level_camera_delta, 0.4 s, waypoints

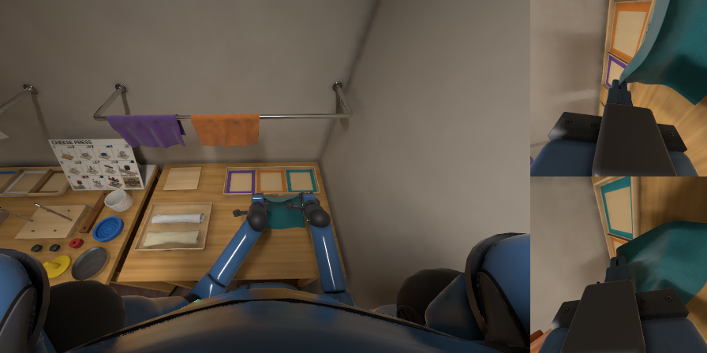R 176 736 429, -7 61 79, 6 79 -60, 2. L -32 735 425, -1 60 80, 2 80 -60, 2. Base. Camera 903, 0 81 59, 100 0 0

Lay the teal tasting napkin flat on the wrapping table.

R507591416487509500499 L501592420487500499498 B500500500
